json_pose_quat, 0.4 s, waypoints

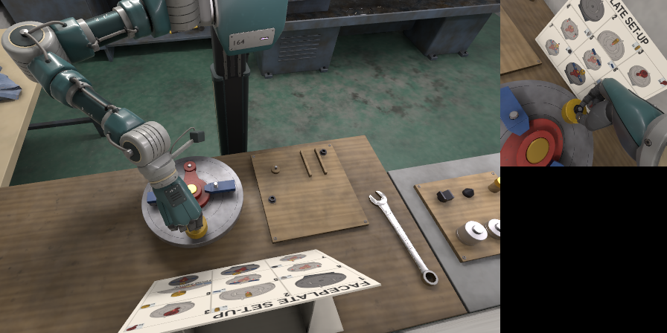R 533 -261 108, -1 0 -100, 95 31 -1, 4, tips 14 33 124, 15 60 126, 7 44 63, -10 41 57, -21 40 52. Base. Camera 840 -229 734, -55 19 -82, 30 95 2
{"arm": {"position": [0.533, -0.261, 0.108], "rotation": [0.003, -0.587, -0.809, 0.003], "gripper": 0.004, "thumb": [0.014, 0.033, 0.124], "index": [0.015, 0.060, 0.126], "middle": [0.007, 0.044, 0.063], "ring": [-0.010, 0.041, 0.057], "little": [-0.021, 0.040, 0.052]}, "base": [0.000, 0.000, 0.000]}

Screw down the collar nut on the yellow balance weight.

{"arm": {"position": [0.533, -0.259, 0.108], "rotation": [0.002, -0.837, -0.547, 0.000], "gripper": 0.000, "thumb": [0.018, 0.042, 0.122], "index": [0.017, 0.049, 0.122], "middle": [0.007, 0.045, 0.063], "ring": [-0.010, 0.042, 0.056]}, "base": [0.000, 0.000, 0.001]}
